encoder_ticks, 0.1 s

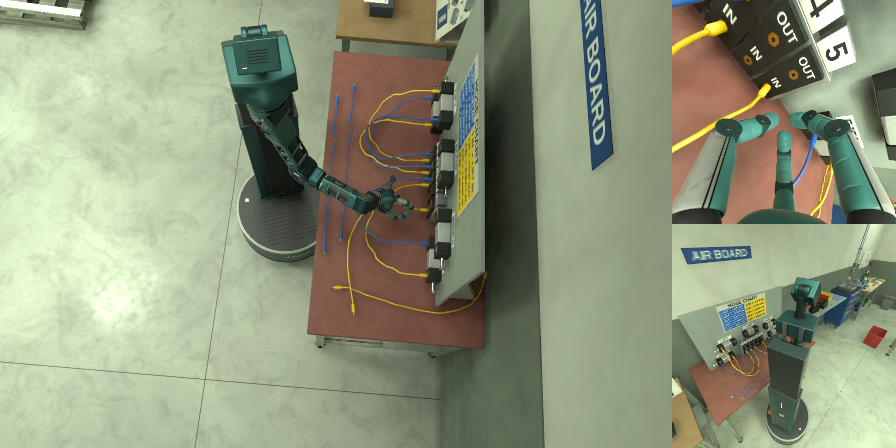R joints -43 14 83 47 -80 16, 377 459 111, 35 80 -48, 89 -13 44, 16, tips 0 -16 153, 14 8 152, -15 8 153. Torso joints 762. Base. Camera 973 -48 2122, -29 10 -95, 25 97 3
1554,2213,2988,2577,1142,2235,16,0,-16,153,14,8,152,-15,8,153,762,0,0,2048

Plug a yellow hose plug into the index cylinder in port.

1603,2194,3071,2547,1081,2320,16,0,-16,152,15,9,153,-14,8,153,762,0,0,2048
